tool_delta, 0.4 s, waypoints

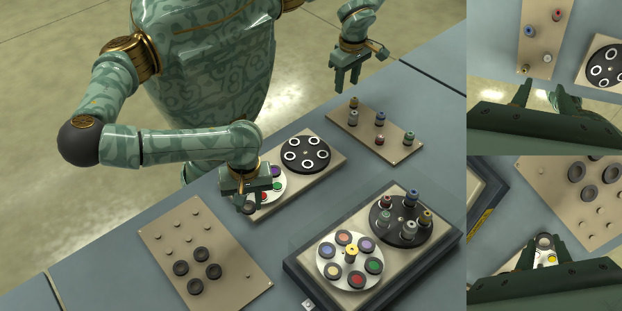R -34 815 580, 0 100 -1, -99 0 -10, 35. L 248 779 944, 0 100 1, -81 0 -59, 47. Camera 1764, -6 74 67, 100 8 0

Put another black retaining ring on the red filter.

R441464502500499500494 L500500500
